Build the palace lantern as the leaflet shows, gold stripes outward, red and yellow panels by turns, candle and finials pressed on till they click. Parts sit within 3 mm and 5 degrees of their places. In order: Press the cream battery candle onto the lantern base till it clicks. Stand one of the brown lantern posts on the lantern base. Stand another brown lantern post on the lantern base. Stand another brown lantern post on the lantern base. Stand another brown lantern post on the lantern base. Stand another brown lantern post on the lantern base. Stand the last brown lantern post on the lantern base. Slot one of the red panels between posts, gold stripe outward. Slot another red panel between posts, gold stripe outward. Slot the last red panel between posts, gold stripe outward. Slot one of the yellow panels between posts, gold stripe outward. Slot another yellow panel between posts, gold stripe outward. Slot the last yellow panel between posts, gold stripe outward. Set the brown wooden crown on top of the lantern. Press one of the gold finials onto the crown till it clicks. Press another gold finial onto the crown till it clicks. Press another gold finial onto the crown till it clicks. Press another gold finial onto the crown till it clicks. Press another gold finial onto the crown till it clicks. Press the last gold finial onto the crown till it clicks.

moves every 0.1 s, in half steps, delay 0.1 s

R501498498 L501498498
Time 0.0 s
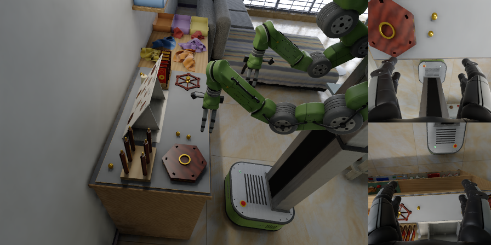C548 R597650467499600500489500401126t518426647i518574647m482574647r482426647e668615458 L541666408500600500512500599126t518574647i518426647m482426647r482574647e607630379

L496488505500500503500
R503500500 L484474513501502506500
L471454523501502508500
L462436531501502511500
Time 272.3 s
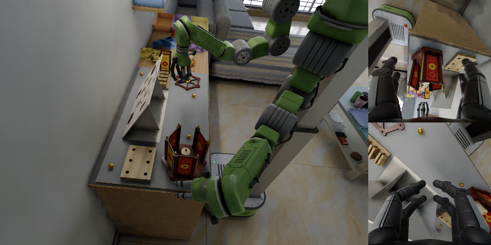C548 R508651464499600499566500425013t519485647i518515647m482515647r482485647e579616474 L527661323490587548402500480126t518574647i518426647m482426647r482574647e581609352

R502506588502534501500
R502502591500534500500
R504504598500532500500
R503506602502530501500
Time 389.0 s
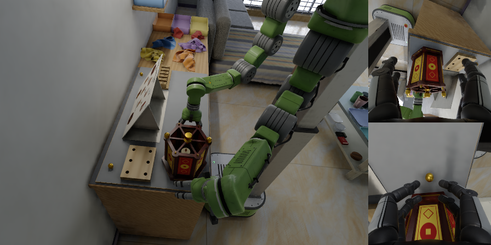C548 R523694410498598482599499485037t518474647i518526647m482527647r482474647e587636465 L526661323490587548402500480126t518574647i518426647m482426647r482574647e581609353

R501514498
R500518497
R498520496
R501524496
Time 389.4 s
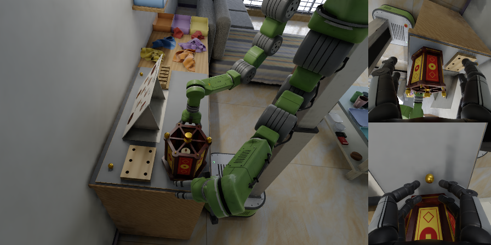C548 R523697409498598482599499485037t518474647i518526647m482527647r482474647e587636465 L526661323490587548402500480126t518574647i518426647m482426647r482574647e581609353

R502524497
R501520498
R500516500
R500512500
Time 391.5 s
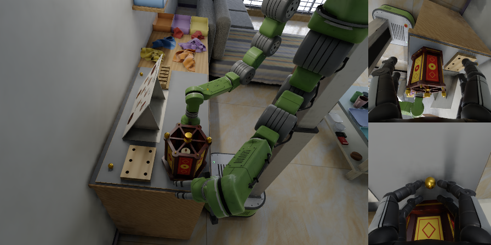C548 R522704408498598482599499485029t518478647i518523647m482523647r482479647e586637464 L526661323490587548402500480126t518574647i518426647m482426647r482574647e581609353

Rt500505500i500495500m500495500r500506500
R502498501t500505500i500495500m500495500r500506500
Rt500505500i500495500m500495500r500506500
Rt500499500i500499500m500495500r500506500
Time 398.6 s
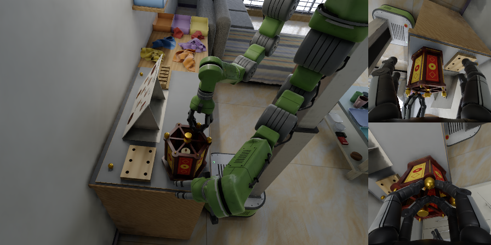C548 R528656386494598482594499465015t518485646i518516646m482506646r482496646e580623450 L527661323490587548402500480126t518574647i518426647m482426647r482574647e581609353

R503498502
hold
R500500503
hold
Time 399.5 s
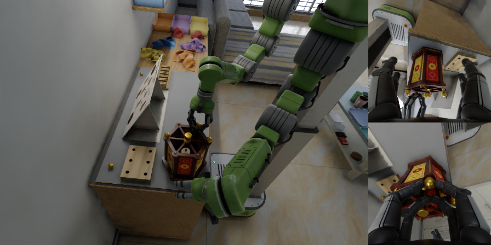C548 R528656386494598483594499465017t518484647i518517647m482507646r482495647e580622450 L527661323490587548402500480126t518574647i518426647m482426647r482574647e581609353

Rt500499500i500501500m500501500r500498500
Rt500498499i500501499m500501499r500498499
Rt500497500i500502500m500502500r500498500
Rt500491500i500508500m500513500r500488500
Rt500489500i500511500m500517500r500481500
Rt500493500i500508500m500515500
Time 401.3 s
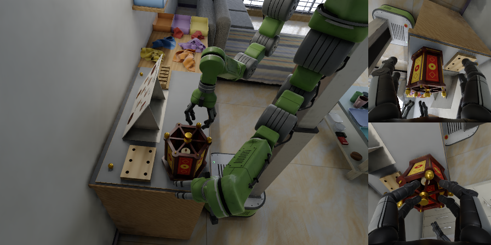C548 R528647386494598482594499465037t518474646i518527647m482526646r482474646e579618448 L526661323490587548402500480126t518574647i518426647m482426647r482574647e581609353

hold
R501496521
R498494542
R495496567500502500500
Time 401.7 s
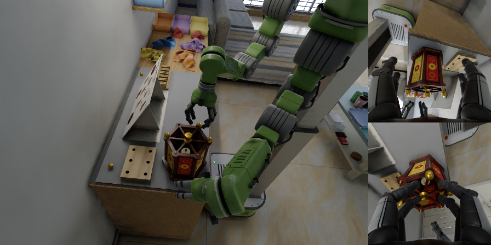C548 R528647387494598483594499465037t518474646i518527647m482526646r482474646e579618449 L526661323490587548402500480126t518574647i518426647m482426647r482574647e581609353

R491500585500506500500
R488504592499510502500
R488506592499514502500
R490510589499516502500
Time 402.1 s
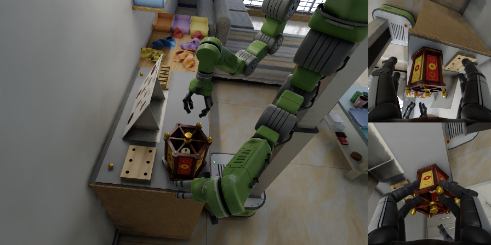C548 R525647403493598482592499461037t518474646i518527647m482526646r482474646e582620459 L526661324490587549402500480126t518574647i518426647m482426647r482574647e581609353

R492512588499518502500
R490512589500520503500
R491512592499522504500
R489512591498522503500
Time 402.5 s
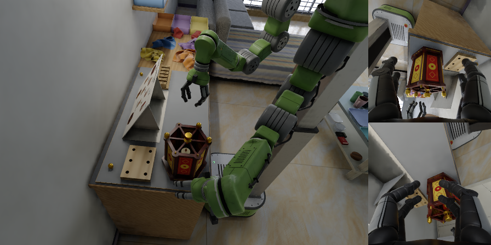C548 R523649422489598481586500450037t518474646i518527647m482526646r482474646e588624468 L526661323490587549402500480126t518574647i518426647m482426647r482574647e581609352

R489514588499522502500
R489514588499522502500
R489514588498520503500
R487512587499520504500
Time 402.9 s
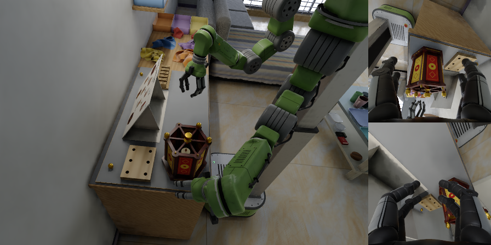C548 R520652441484597481577500436037t518474646i518527647m482526646r482474646e594627475 L527661324490587548402500480126t518574647i518426647m482426647r482574647e581609352

R490514589499522502500
R493512592499522502500
R495512593498522503500
R492512591499524504500
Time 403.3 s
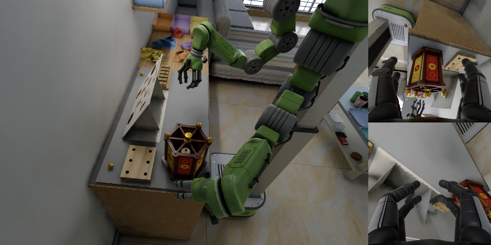C548 R518655460480596481567500425037t518474646i518527647m482526646r482474646e598630478 L526661323490587548402500480126t518574647i518426647m482426647r482574647e581609352

R490512587500524503500
R487512590500526503500
R486512591500526503500
R485510593500528503500
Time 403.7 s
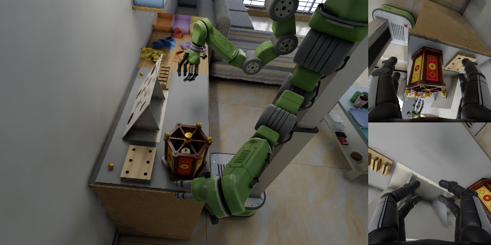C548 R515657479474595484552500415037t518474646i518527647m482526646r482474646e599632480 L527661324490587548402500480126t518574647i518426647m482426647r482574647e581609352

R485510593500530503500
R483512589500530503500
R483514586502530501500
R484512584502530501500e482498516
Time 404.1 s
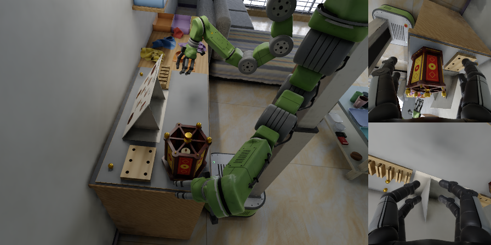C548 R511660498470595489533500406037t518474646i518527647m482526646r482474646e596633483 L526661324490587548402500480126t518574647i518426647m482426647r482574647e581609352

R486510586500530503500
R485512590502530504500
R483514592502530504500
R474512587500528503500
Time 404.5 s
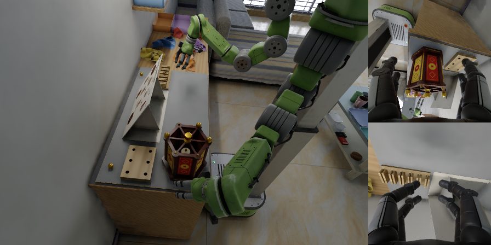C548 R508663517467594496512500401037t518474646i518527647m482526646r482474646e591633487 L526661324490587548402500480126t518574647i518426647m482426647r482574647e581609352

R462512577502524501500
R444516560502520501500
R428520545502516501500
R416518528
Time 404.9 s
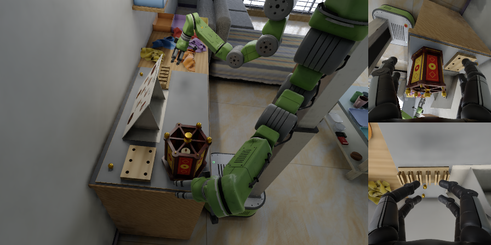C548 R499666533466594502494499400037t518474646i518527647m482526646r482474646e582632494 L527661324490587548402500480126t518574647i518426647m482426647r482574647e581609352

R412514514502504501500
R410514507
R410514507
R411516509
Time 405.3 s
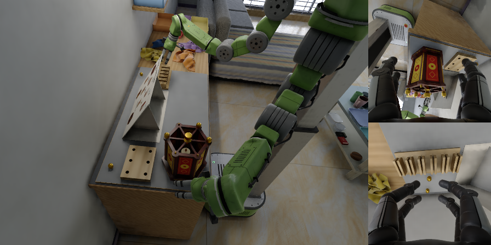C548 R481671538467594503489499401037t518474646i518527647m482526646r482474646e567627500 L526661324490587548402500480126t518574647i518426647m482426647r482574647e581609353

R416516510
R431512506
R452504503
R477500500
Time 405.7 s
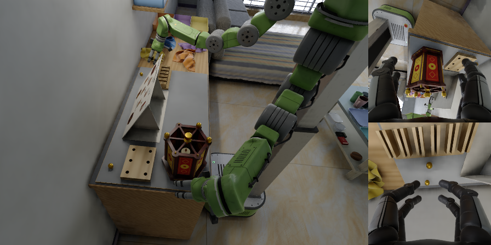C548 R463674541467594503489500401037t518474646i518527647m482526646r482474646e553617505 L526661324490587548402500480126t518574647i518426647m482426647r482574647e581609353

hold
R502498497500500503500
hold
R501498498
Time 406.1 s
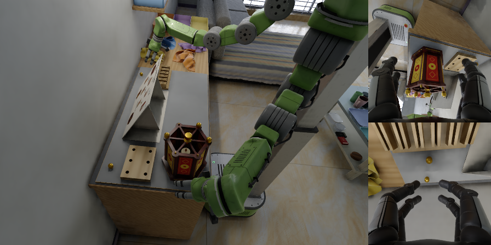C548 R460674541466594503489500401037t518474646i518527647m482526646r482474646e551615506 L527661324490587548402500480126t518574647i518426647m482426647r482574647e581609353

hold
hold
R501500498
hold
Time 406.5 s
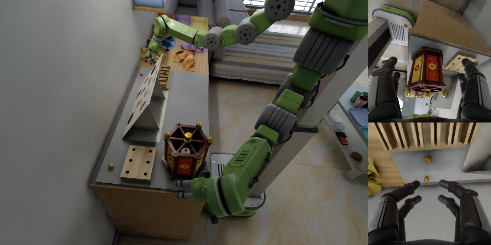C548 R460674541465594503489500401037t518474646i518527647m482526646r482474646e551615506 L526661324490587548402500480126t518574647i518426647m482426647r482574647e581609353

hold
hold
R503504500e497504500 L503504500e498506499
R503516500e497516500 L502516501e498518499
R503532500e497528500 L502532501e498534499
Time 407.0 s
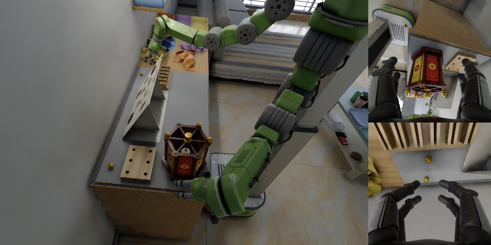C548 R460675541465594504489500401037t518474646i518527647m482526646r482474646e551616505 L527661324490587548402500480126t518574647i518426647m482426647r482574647e581609353

R501546498e497534500 L502546501e498544499
R501546498e497538500 L503546500e498544499
R502538501e497538500 L503540500e498542499
R502536501e497538500 L503536500e498542499
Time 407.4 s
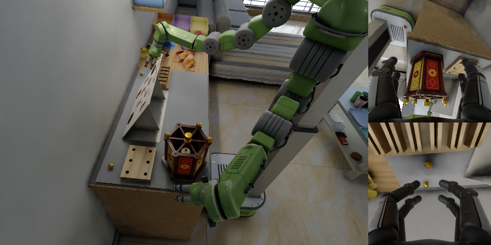C548 R460684540465594503489500401037t518474646i518527647m482526646r482474646e551623505 L526670324490587548402500480126t518574647i518426647m482426647r482574647e581618353

R504538501e497538500 L502538501e498540499
R503530500e498536499 L502530501e498534499
R503514500e497526500 L502514501e498520499
L503502500
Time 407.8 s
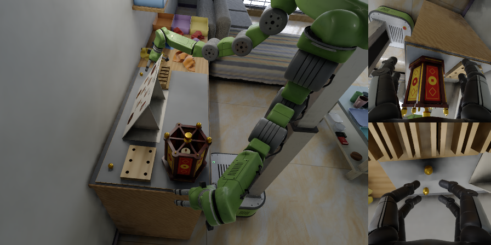C548 R460692541465594503489500401037t518474646i518527647m482526646r482474646e551632505 L526678324490587548402500480126t518574647i518426647m482426647r482574647e581626353

hold
hold
hold
R502506501
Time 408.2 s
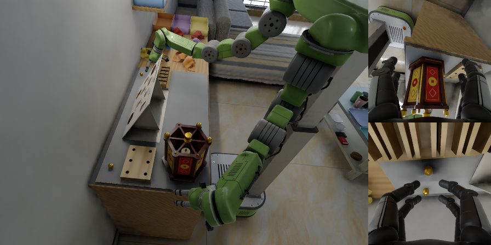C548 R460692541465594504489500401037t518474646i518527647m482526646r482474646e551633505 L527678324490587548402500480126t518574647i518426647m482426647r482574647e581626353

R503516502
R503522502
R503524502
R504524501
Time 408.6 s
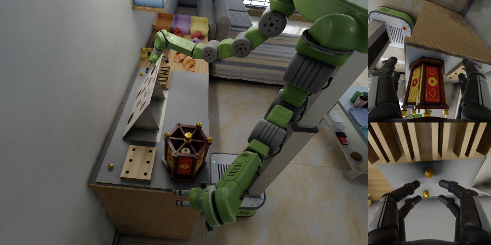C548 R460695541466594503489500401037t518474646i518527647m482526646r482474646e551633506 L526678324490587548402500480126t518574647i518426647m482426647r482574647e581626353

R506524499
R506520499
R503516500
R502514497
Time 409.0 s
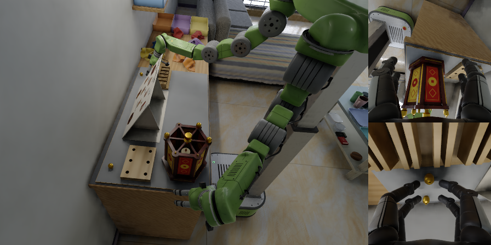C548 R460700541465594503489500401037t518474646i518527647m482526646r482474646e551634506 L527678324490587548402500480126t518574647i518426647m482426647r482574647e581626353

R501508498
R503504500
R503500500
hold
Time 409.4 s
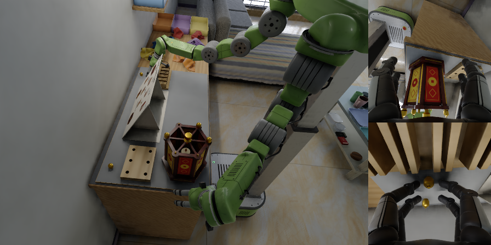C548 R460703541465594503489500401037t518474646i518527647m482526646r482474646e551634506 L526678324490587548402500480126t518574647i518426647m482426647r482574647e581626353

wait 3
R503498500
hold
hold
R503498502t500504500i500495500m500496500r500504500
R505498504
Rt500504500i500495500m500496500r500504500
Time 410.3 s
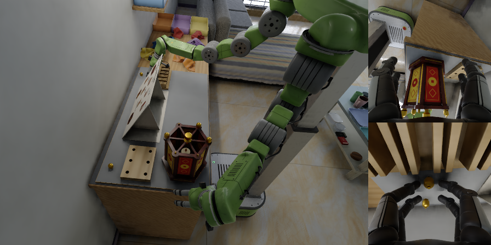C548 R461703541465594504489500401033t518476646i518525647m482525646r482475646e551634506 L527678324490587548402500480126t518574647i518426647m482426647r482574647e581626353

Rt500504500i500495500m500496500r500504500
Rt500504500i500495500m500496500r500504500
Rt500504500i500495500m500496500r500504500
Rt500504500i500495500m500496500r500504500
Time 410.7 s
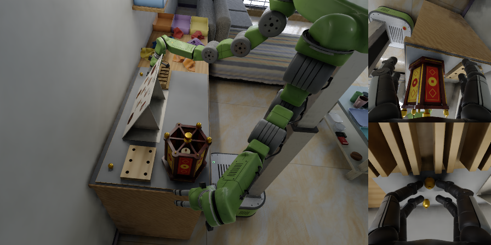C548 R461703541465594503489500401022t518481646i518519647m482520646r482480646e551634506 L527678324490587548402500480126t518574647i518426647m482426647r482574647e581626353

Rt500504500i500495500m500496500r500504500
Rt500499500i500500499m500496500r500504500
R503500500t500499500i500500499m500496500r500504500
Rm500496500r500504500
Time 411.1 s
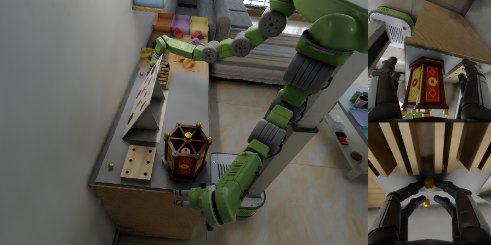C548 R461703541465594504489500401020t518482647i518517647m482515646r482485646e551634506 L527678324490587548402500480126t518574647i518426647m482426647r482574647e581626353

Rm500496500r500504500
Rm500496500r500504500
Rm500496500r500504500
Rm500495500r500504500
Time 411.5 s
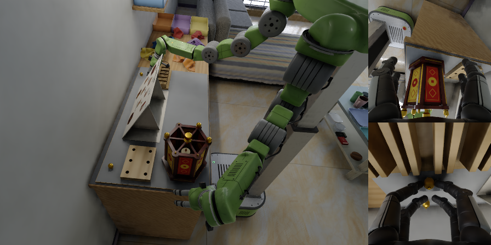C548 R461703541465594503489500401020t518481647i518518646m482511646r482489646e551634506 L527678324490587548402500480126t518574647i518426647m482426647r482574647e581626353

Rm500495500r500505500
Rm500495500r500505500
Rt500504499i500496499m500496498r500504498
Rt500510497i500487496m500488494r500512494
Rt500511496i500485495m500487493r500513493
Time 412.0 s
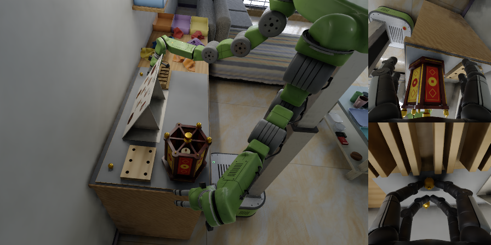C548 R461703541465594503489500401020t518482647i518517646m482507647r482493647e551635506 L527678324490587548402500480126t518574647i518426647m482426647r482574647e581626353

Rt500508497i500489496m500490495r500510495
Rt500508497i500489496m500490495
Ri500488496m500489495r500511495
Rt500509497
Rm500488495r500512495
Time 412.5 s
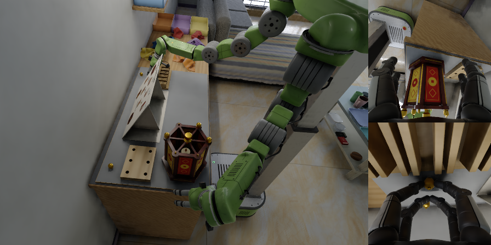C548 R461703541465594503489500401016t518484646i518516646m482506646r482494646e551635506 L527678324490587548402500480126t518574647i518426647m482426647r482574647e581626353

Ri500487495m500488494r500512494
R503494500t500510497i500486495m500487494r500513494
R503476500t500510496i500485494
R503452500m500486493r500514493
R511426499t500511496i500484494
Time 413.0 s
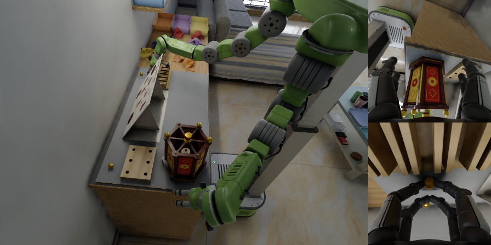C548 R461701541465594504489500401016t518484647i518516646m482505646r482494646e552635505 L526678324490587548402500480126t518574647i518426647m482426647r482574647e581626353

R527412498t500511495i500483493m500484492r500516492
R553420494t500513495i500480492m500482491r500518491
R578440488t500515494i500478490m500480489r500520489
R594462485t500516492i500476488m500478487r500522487
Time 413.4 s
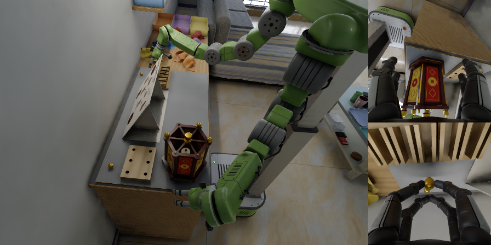C548 R466685540465593504489500401016t518484646i518516646m482505646r482495646e557637504 L526678324490587548402500480126t518574647i518426647m482426647r482574647e581626353

R601476486t500516493i500476489
R605482487
R606480485r500522488
R602478474500496497500
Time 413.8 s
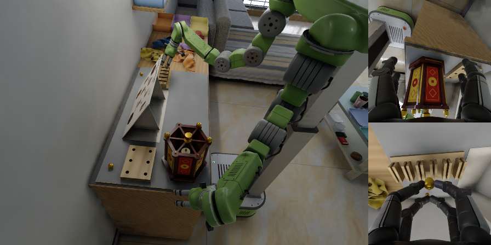C548 R487678537464593504489500401015t518484646i518515646m482505645r482495645e572645499 L527678324490587548402500480126t518574647i518426647m482426647r482574647e581626352

R594478459500492497500
R573476440500488497500
R550476425498482499500
R530474411498478499500
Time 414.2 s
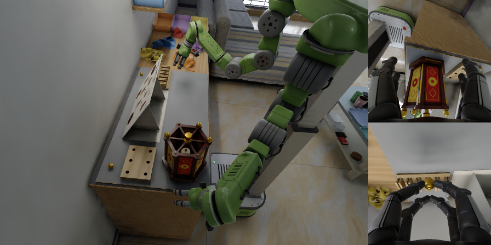C548 R506673529464593503494501400015t518484646i518515646m482505645r482495645e587649491 L527678324490587548402500480126t518574647i518426647m482426647r482574647e581627352

R517472401500478497500
R512470398498476496500
R512468395497476498500
R512468398498476499500
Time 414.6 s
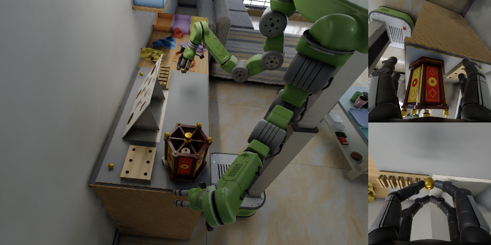C548 R511667508465594497510501400015t518484646i518515646m482505645r482495645e593648485 L526678324490587548402500480126t518574647i518426647m482426647r482574647e581627352

R511468399498476499500
R510468398497476500500
R511468396497476500500
R515472397498476499500
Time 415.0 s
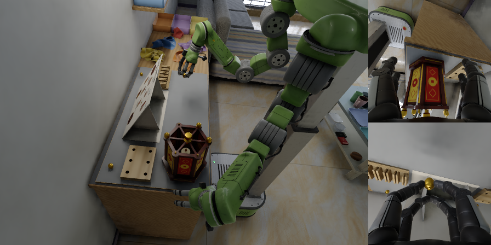C548 R513660486466594491526501404015t518484646i518515646m482505645r482495645e595645481 L527678323490587548402500480126t518574647i518426647m482426647r482574647e581627352

R518474400498476499500
R517474398497476500500
R512476398497478500500
R509476395498478499500
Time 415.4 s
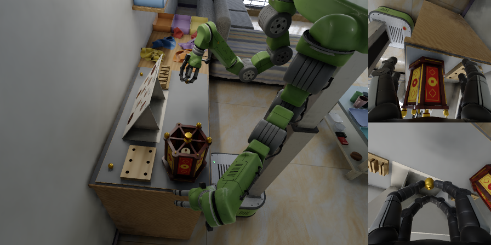C548 R516654464468594486542501409015t518484646i518515646m482505645r482495645e596642478 L527678323490587548402500480126t518574647i518426647m482426647r482574647e581627352

R508478394498478499500
R506480393497480500500
R503482393497480500500
R505484394497480500500
